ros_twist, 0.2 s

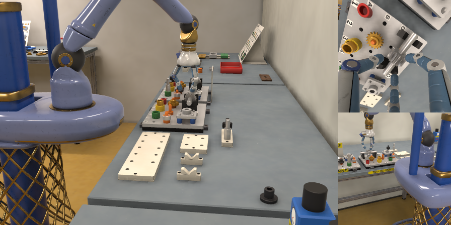R 451 256 102, 0 0 -100, 100 5 0, 50, tips 0 -33 146, 29 16 147, -29 16 146. Base. Camera 578 -1182 446, -14 94 -30, 99 14 -1

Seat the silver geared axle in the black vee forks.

twist: {linear: {x: 0.028, y: 0.009, z: -0.019}, angular: {x: -0.01, y: 0.01, z: -0.13}}
gripper: {position: 0.050}
thumb: {thumb_x: 0.000, thumb_y: 0.000, thumb_z: 0.000}
index: {index_x: 0.000, index_y: 0.000, index_z: 0.000}
middle: {middle_x: 0.000, middle_y: 0.000, middle_z: 0.000}
cmd_vel: {linear: {x: 0.000, y: 0.000}, angular: {z: 0.00}}
